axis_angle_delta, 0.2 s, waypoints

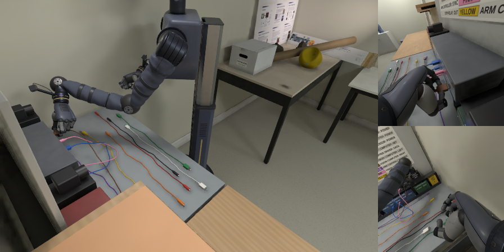R 319 -84 161, 0 87 -50, 100 1 0, 13, tips 17 27 107, 17 67 108, 6 43 74, -10 40 66, -21 39 59. L 545 337 156, 27 37 -89, 70 -71 -8, 6, tips 17 -32 106, 18 -60 109, 7 -45 63, -10 -43 56, -22 -42 51. Base. Camera 58 1108 786, -7 -80 -59, -100 4 6

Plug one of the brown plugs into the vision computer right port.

right position: 0.0 0.0 0.0; thumb: 0.0 0.0 0.0; index: 0.0 0.0 0.0; middle: 0.0 0.1 -0.1; ring: 0.0 0.0 0.0; little: 0.0 0.0 0.0
left position: 0.1 0.1 0.0; gripper: 0.0; thumb: 0.1 -0.8 -0.4; index: 0.2 1.1 -0.6; middle: 0.0 0.0 0.0; ring: 0.0 0.0 0.0; little: 0.1 0.0 0.1
base: 0.0 0.0 0.0
